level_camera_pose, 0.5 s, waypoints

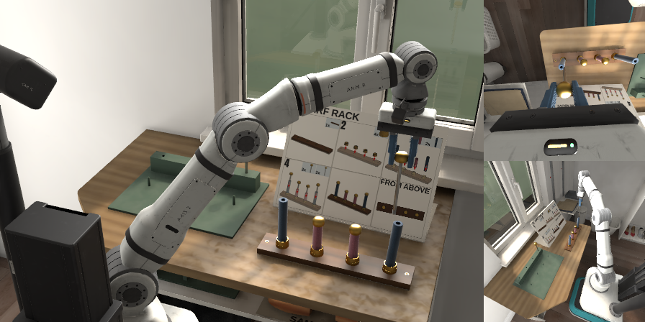R 335 713 1211, 0 100 0, -93 0 36, 29. Base. Camera 1038, -1 51 86, 100 1 0
R584678553500600500407500536029 B500500500

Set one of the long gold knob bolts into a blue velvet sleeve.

R584681552500600500407500536000
